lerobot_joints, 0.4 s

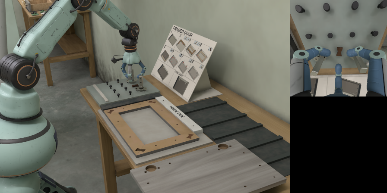R joints -24 38 85 -5 49 -30, 503 230 43, 0 -1 -100, 54 84 0, 45, tips 0 -31 133, 26 15 133, -26 15 133. Torso joints 255. Base. Camera -71 -1340 699, 34 84 -41, 92 -40 -5
{"j1.pos": -23.8, "j2.pos": 38.2, "j3.pos": 85.0, "j4.pos": -5.1, "j5.pos": 49.0, "j6.pos": -30.3, "grip.pos": 32, "thumb_x.pos": 0.0, "thumb_y.pos": -30.5, "thumb_z.pos": 132.9, "index_x.pos": 26.1, "index_y.pos": 15.5, "index_z.pos": 133.0, "middle_x.pos": -26.5, "middle_y.pos": 14.8, "middle_z.pos": 132.9, "t1.pos": 255.0, "forward.pos": 0.0, "left.pos": 0.0, "turn_left.pos": 0.0}

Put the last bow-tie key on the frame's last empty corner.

{"j1.pos": -23.8, "j2.pos": 39.1, "j3.pos": 85.1, "j4.pos": -5.2, "j5.pos": 47.9, "j6.pos": -30.7, "grip.pos": 32, "thumb_x.pos": 0.0, "thumb_y.pos": -30.7, "thumb_z.pos": 133.0, "index_x.pos": 25.5, "index_y.pos": 15.2, "index_z.pos": 132.9, "middle_x.pos": -25.9, "middle_y.pos": 14.9, "middle_z.pos": 132.7, "t1.pos": 255.0, "forward.pos": 0.0, "left.pos": -0.1, "turn_left.pos": 0.0}
